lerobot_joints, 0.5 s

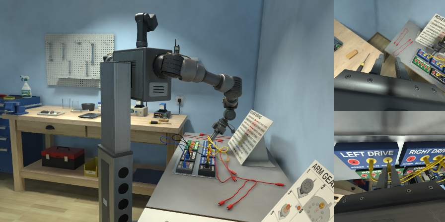R joints 76 19 -110 63 -67 31 -11, 485 -166 78, -45 31 -84, -57 -82 0, 10. L joints 124 81 -105 137 -61 -7 -57, 474 366 426, 64 -29 -71, -42 -91 0, 32. Torso joints 876. Base. Camera -670 -1163 513, 61 78 -16, 79 -61 3
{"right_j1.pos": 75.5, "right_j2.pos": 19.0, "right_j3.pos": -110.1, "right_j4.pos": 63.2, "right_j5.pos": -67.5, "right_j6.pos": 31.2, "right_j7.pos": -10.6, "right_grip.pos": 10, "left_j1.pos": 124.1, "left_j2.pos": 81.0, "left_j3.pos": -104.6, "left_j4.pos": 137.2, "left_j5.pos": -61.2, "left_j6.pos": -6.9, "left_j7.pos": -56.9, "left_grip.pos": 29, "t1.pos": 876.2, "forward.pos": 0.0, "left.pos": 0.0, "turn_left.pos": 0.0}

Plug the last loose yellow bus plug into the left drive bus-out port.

{"right_j1.pos": 75.4, "right_j2.pos": 18.4, "right_j3.pos": -110.8, "right_j4.pos": 61.6, "right_j5.pos": -67.5, "right_j6.pos": 31.9, "right_j7.pos": -11.4, "right_grip.pos": 0, "left_j1.pos": 124.1, "left_j2.pos": 80.8, "left_j3.pos": -104.6, "left_j4.pos": 137.0, "left_j5.pos": -61.2, "left_j6.pos": -7.0, "left_j7.pos": -56.9, "left_grip.pos": 29, "t1.pos": 875.9, "forward.pos": -0.1, "left.pos": 0.0, "turn_left.pos": 0.0}
